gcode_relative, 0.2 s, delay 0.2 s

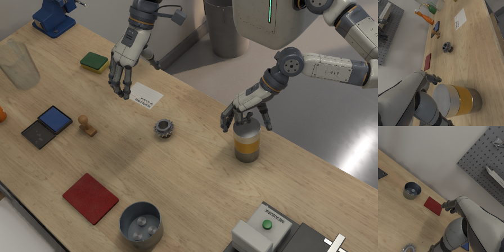R 529 -46 311, 0 0 -100, 100 0 0, 96, tips 15 -12 123, 21 106 124, 4 106 125, -13 107 122, -28 104 102. L 383 169 126, 31 21 -93, -57 82 0, 96, tips 15 12 123, 23 -104 125, 6 -106 126, -10 -41 66, -22 -39 58. Camera 908 556 995, -39 -47 -79, -65 75 -12

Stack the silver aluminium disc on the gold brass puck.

T2 G91 G1 X0.0 Y0.1 Z13.4
